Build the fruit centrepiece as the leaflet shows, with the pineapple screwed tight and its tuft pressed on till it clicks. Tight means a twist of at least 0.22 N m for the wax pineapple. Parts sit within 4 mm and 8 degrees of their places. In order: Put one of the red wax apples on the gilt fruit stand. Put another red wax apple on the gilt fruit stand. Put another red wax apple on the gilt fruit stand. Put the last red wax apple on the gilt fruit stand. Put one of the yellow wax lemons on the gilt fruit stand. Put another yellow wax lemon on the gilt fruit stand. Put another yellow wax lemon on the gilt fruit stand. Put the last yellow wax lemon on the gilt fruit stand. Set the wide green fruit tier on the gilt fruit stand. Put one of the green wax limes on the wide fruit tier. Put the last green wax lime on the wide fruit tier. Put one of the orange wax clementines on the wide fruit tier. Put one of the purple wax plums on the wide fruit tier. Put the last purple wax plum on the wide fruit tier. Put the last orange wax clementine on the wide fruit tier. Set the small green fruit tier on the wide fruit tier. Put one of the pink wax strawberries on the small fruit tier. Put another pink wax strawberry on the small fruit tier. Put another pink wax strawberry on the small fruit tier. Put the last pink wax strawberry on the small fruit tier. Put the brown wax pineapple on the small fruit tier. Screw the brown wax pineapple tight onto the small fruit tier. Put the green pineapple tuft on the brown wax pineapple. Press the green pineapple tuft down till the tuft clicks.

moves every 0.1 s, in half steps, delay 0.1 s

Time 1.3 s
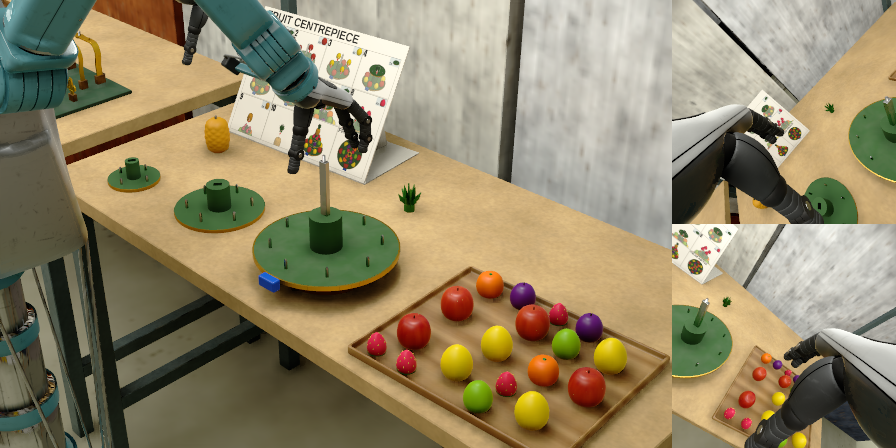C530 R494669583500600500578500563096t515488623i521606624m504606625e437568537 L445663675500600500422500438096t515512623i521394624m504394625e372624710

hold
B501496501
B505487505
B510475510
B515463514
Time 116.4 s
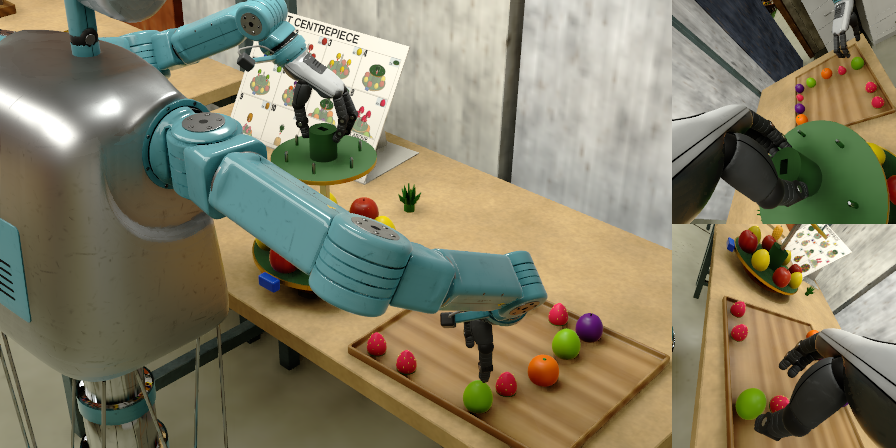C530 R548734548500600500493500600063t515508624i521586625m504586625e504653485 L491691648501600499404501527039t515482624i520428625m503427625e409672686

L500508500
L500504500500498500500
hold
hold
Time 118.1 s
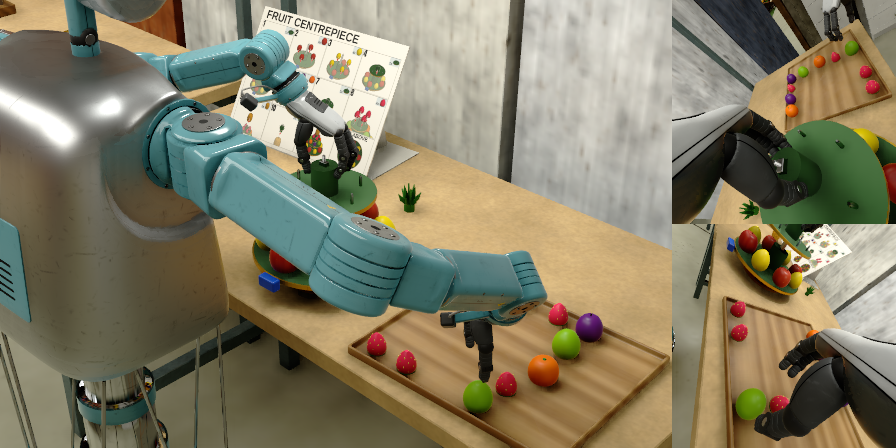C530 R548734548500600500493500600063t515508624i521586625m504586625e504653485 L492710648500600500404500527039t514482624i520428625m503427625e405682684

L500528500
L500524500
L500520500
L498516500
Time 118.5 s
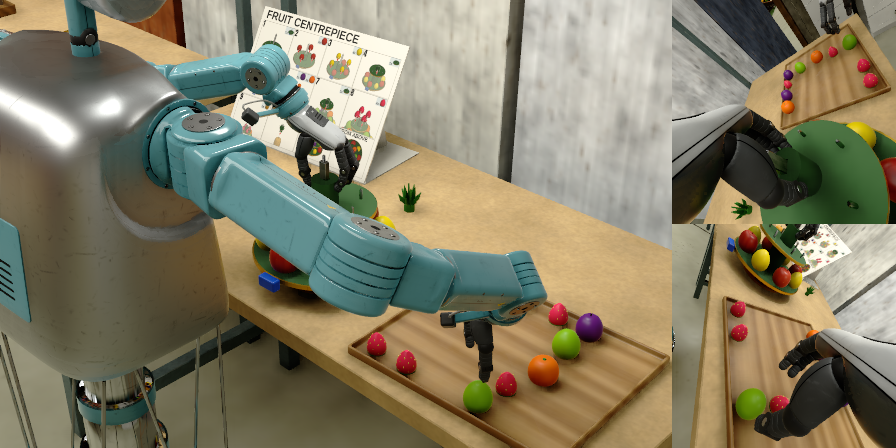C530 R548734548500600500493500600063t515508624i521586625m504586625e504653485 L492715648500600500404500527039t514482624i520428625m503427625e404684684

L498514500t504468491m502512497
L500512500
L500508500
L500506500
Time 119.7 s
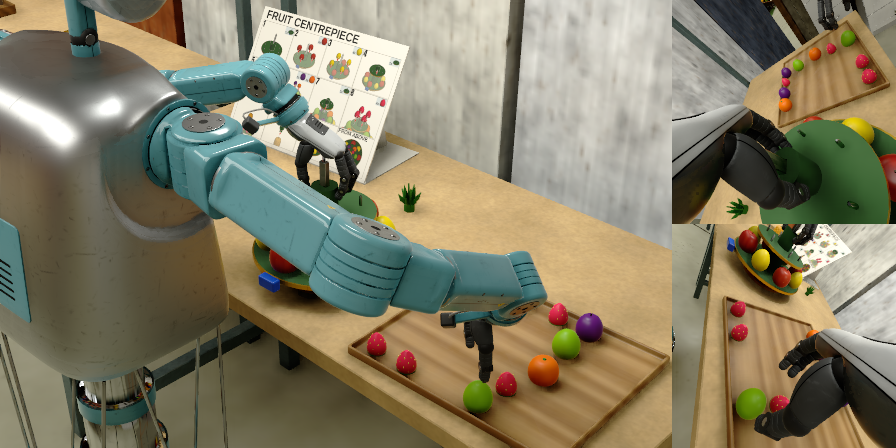C530 R548734548500600500493500600063t515508624i521586625m504586625e504653485 L491719648501600500404501527044t515485624i521426625m504426626e404686683

Lt500507500i500491500m500491500
Lt500510500i500487500m500487500
Lt500509500i500488500m500488500
hold
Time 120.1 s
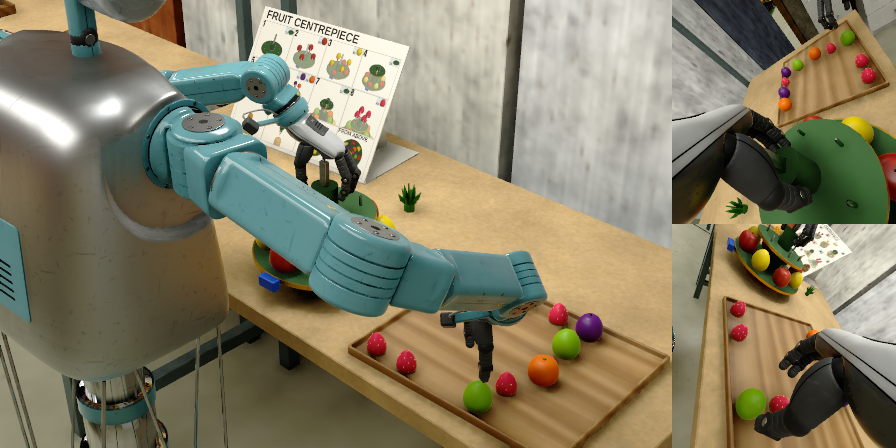C530 R548734548500600500493500600063t515508624i521586625m504586625e504653485 L491719648500600500404500527058t515491625i521418625m504418626e403686683

hold
hold
hold
hold
R500504500 L498480500
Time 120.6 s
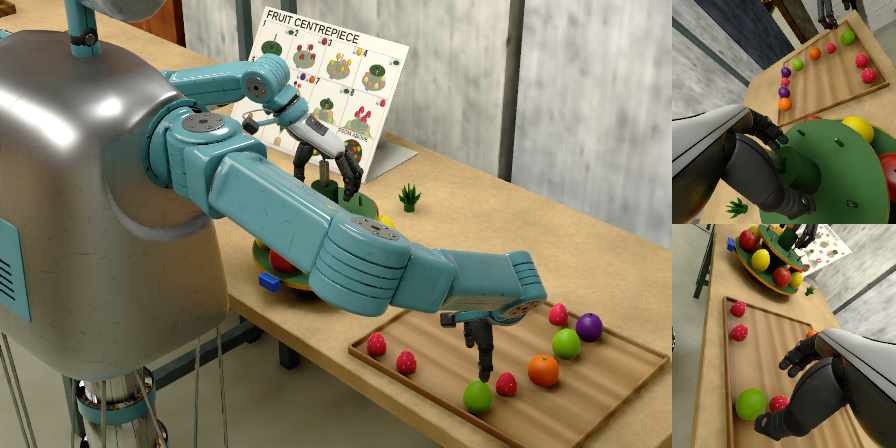C530 R548734548500600500493500600063t515508624i521586625m504586625e504653485 L491719648500600500404500527070t515496625i521411625m504410626e403686683

R500508500 L498460502
R500510500 L500440502
R500510500 L500430500e515460513
R500512500 L500416498
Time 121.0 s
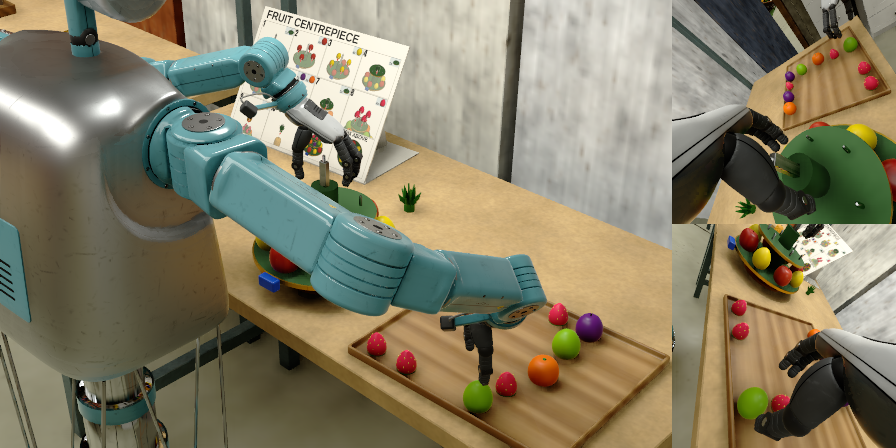C530 R548736548500600500493500600063t515508624i521586625m504586625e505654485 L491709648501600500404501527070t515496625i521411625m504410626e405683684

R500514500 L498410500
R500514500 L489410509
R500514500 L476420524500498500500
R500516500 L457448545
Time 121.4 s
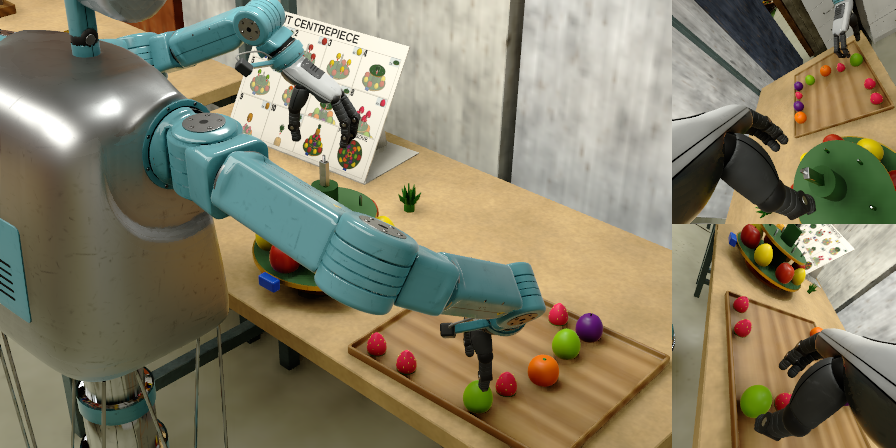C530 R548739548500600500493500600063t515508624i521586625m504586625e506654486 L490691649501600500404501527070t515496625i521411625m504410626e408673687

R500518498 L441478562500498502500
R500520500 L435498569500496502500
R498520500 L435506567
R500520500 L435506567500498500500
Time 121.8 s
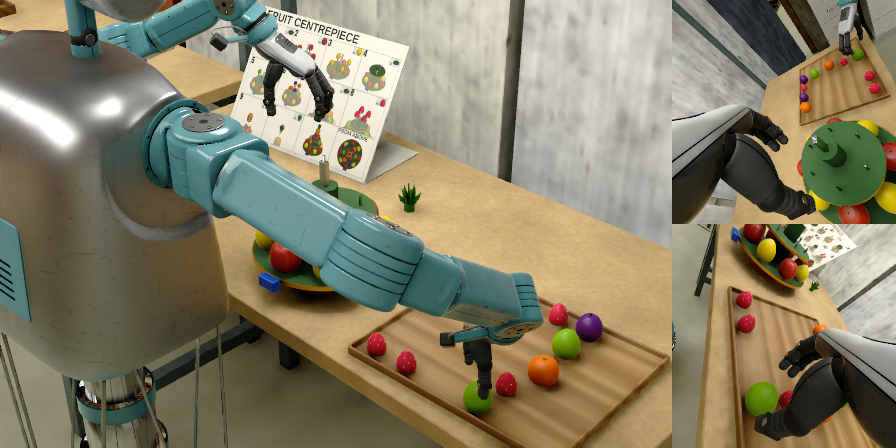C530 R548743548500600500493500600063t515508624i521586625m504586625e508654488 L476687664501600500403500524070t515496625i521411625m504410626e393671695

R500520500 L435506569500498500500
R500520500 L433504569
R500520500 L433506567500498502500
R500516500 L435506567500496502500
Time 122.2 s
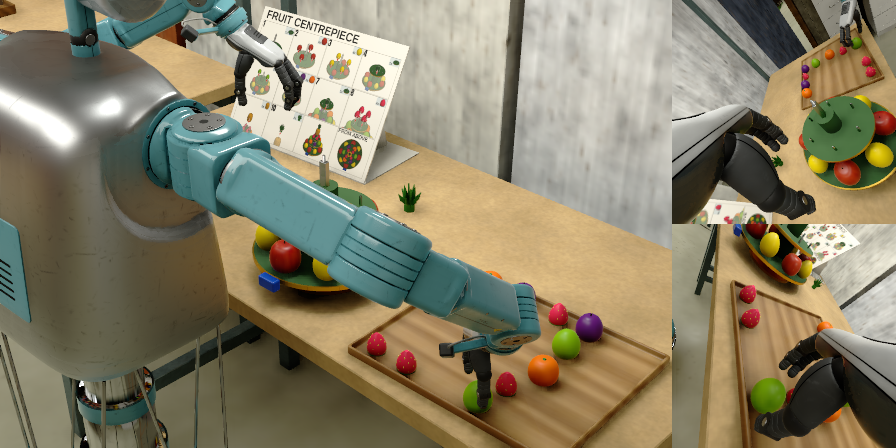C530 R548748548500600500493500600063t515508624i521586625m504586625e510654491 L462688679501600500403501523070t515496625i521411625m504410626e376672698

R498516500 L437506568
R500514500 L441506566500498500500
R500514500 L443506562500498500500
R500512500 L450508554500498502500
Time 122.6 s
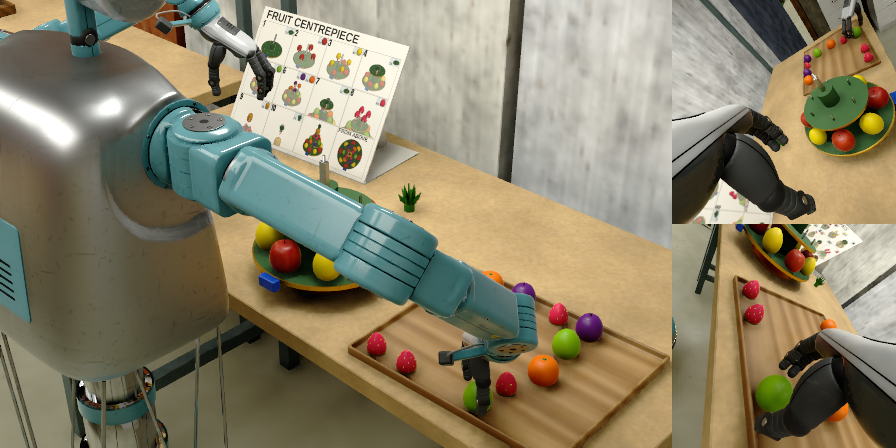C530 R548751548500600500493500600063t515508624i521586625m504586625e512655492 L449689693501600500402501521070t515496625i521411625m504410626e361671698

R500510500 L456506549e456486497
R500510500 L465506538500498500500
R500508500 L474502528
R500504500 L485502515
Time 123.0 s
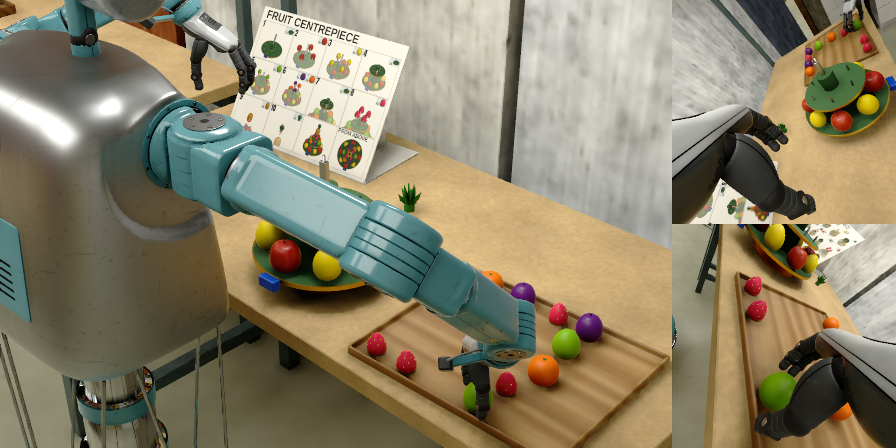C530 R548753548500600500493500600063t515508624i521586625m504586625e513655494 L442690701501600500402501520070t515496625i521411625m504410626e353669698

hold
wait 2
R500500500t500506500i500495500m500495500
hold
Rt500506500i500495500
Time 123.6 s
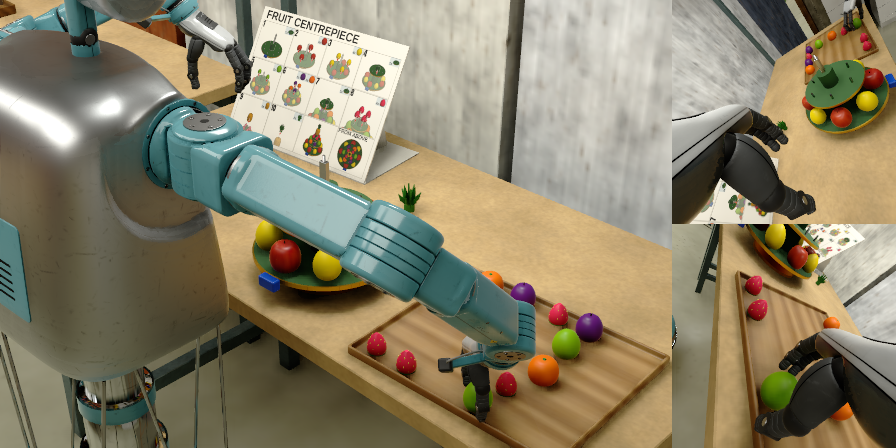C530 R548753548500600500493500600061t515509624i521585625m504585625e513655494 L441690702501600500402501520070t515496625i521411625m504410626e353669698

Rt500505500i500495500m500495500
Rt500504500i500495500
Rt500504500i500495500m500495500
Rt500504500i500495500m500496500
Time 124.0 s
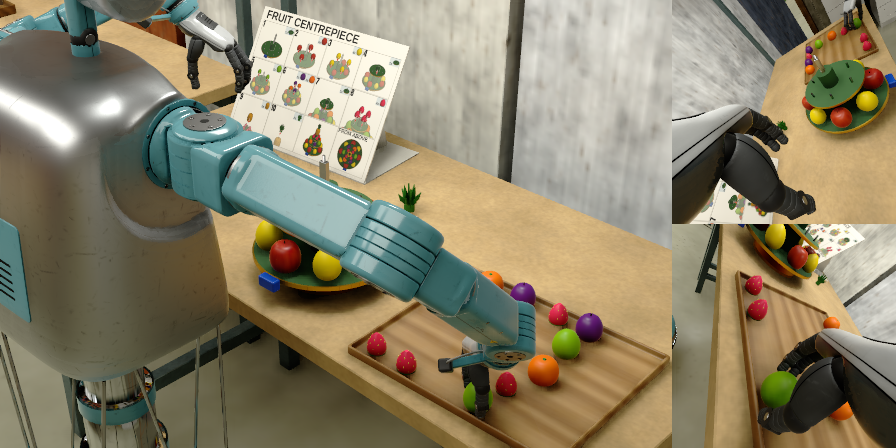C530 R548753548500600500493500600047t515516624i521577625m504578625e513655494 L441690702501600500402501520070t515496625i521411625m504410626e353669698

Rt500504500i500495500m500496500
Rt500504500i500495500m500496500
Rt500499500i499500500m500496500
Rt500503500i500498500m500499500
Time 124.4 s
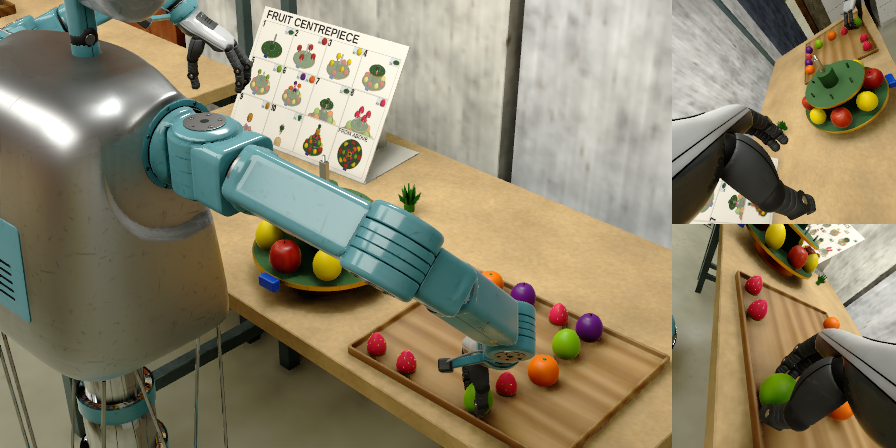C530 R548753548500600500493500600040t515518624i521573625m504574625e513655494 L441690702501600500402501520070t515496625i521411625m504410626e353669698

Rt501511498i500494498m500498499
Rt501519496i500489498m500496499
Rt501520495i500488497m500495498
Rt501520496i499487498m501493499
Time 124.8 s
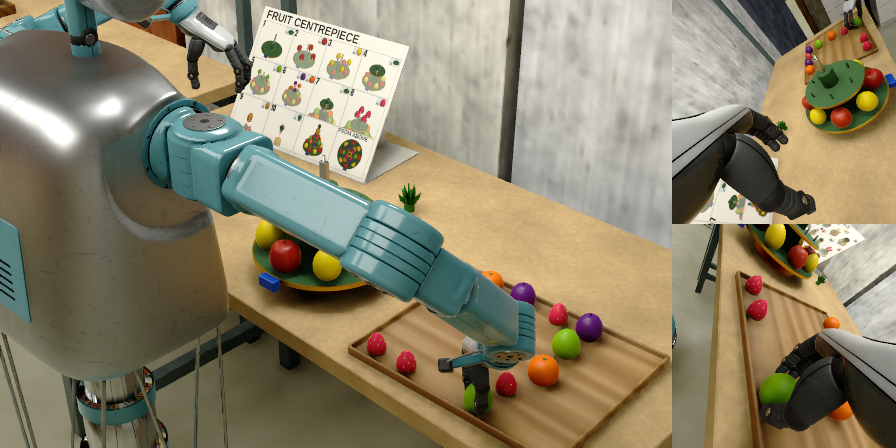C530 R548753548500600500493500600037t515521624i521572625m504574625e513655494 L441690702501600500402501520070t515496625i521411625m504410626e353669698

R500490502
R500474502i499487497m501492498
R498454502
R496440502
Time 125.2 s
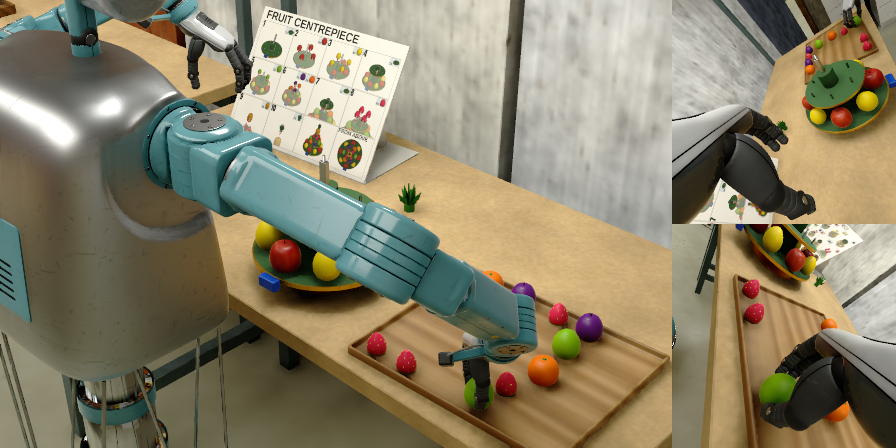C530 R548749548500600500493500600037t515521624i521572625m504573625e512655492 L441690702501600500402501520070t515496625i521411625m504410626e353669698

R493430512500502500500
R488426527500506500500
R480432549500508500500
R473448568500508500500
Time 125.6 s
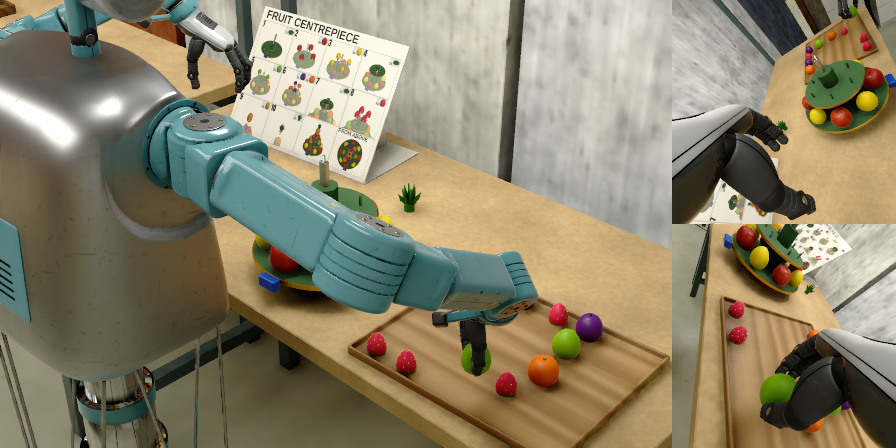C530 R545733554501600500497500600037t515520624i521571625m504573625e505652485 L441690702501600500402501520070t515496625i521411625m504410626e353669698

R466462580500508502500
R462468585500508502500
R461470587500508500500
R461472589502510500500
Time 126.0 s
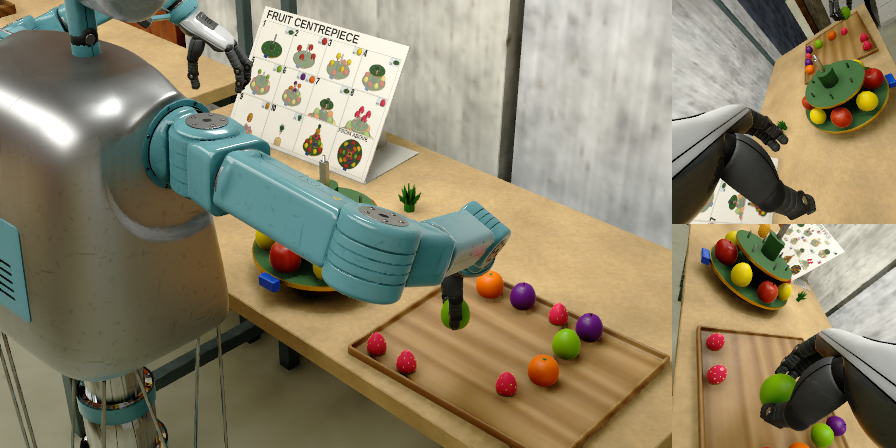C530 R539726569500600500502500600037t515520624i521571625m504573625e507651488 L441690702501600500402501520070t515496625i521411625m504410626e353669698

R459472589502510500500
R459474587502508500500
R458476585500508502500
R458476585500510502500
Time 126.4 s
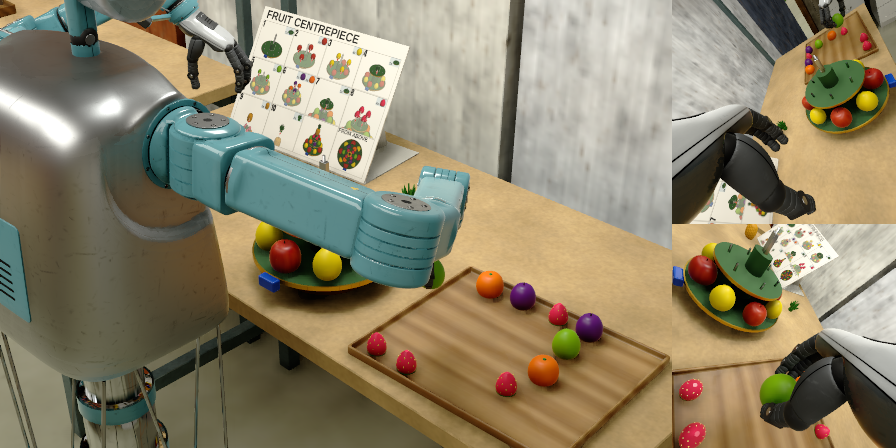C530 R531721588501600500508500600037t515520624i521571625m504573625e515652495 L441690702501600500402501520070t515496625i521411625m504410626e353669698

R454474583502510500500
R444476576502510500500
R433480567500508500500t503520495m500493498
R425484561500508500500e531502572
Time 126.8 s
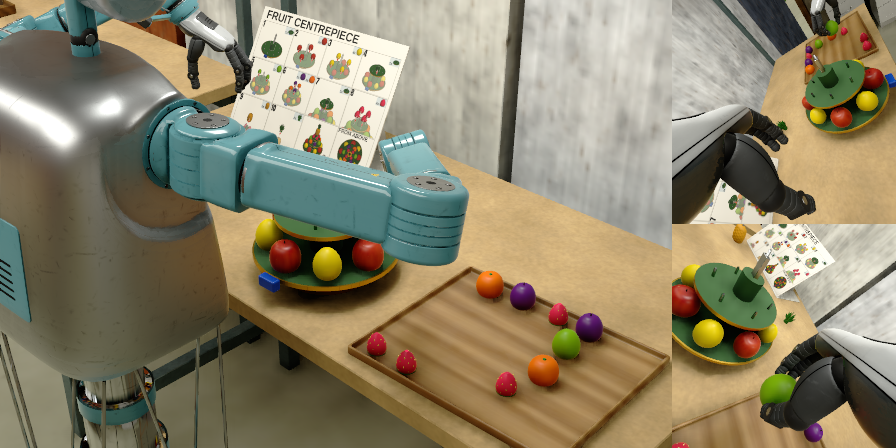C530 R520716605500600500515500599037t515520624i521571625m504573625e523653508 L441690702501600500402501520070t515496625i521411625m504410626e353669698

R420486554500510500500e528500576
R414486548502510500500e524504582
R413488544502508500500e519510592
R412490546500508500500e516512603
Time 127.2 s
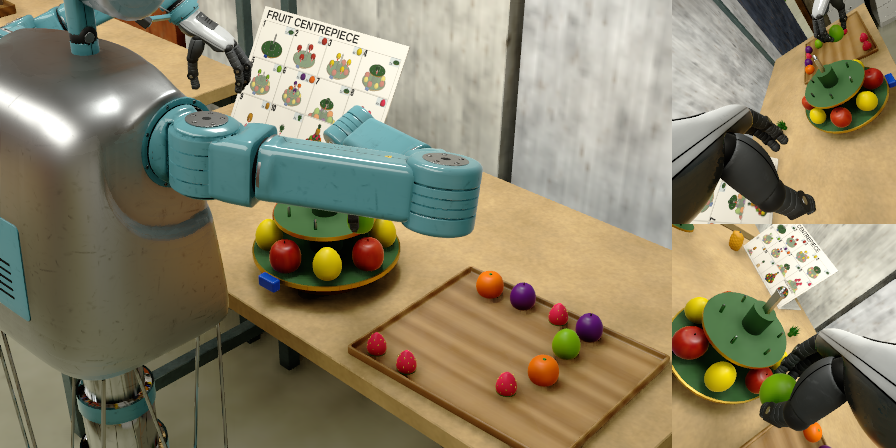C530 R503713616501600500521500598037t516521624i521571625m504573625e530654525 L441690702501600500402501520070t515496625i521411625m504410626e353668697

R416492550500508502500e507512617
R420494556500508502500 L500500500
R425494563500508500500
R431494569500510500500
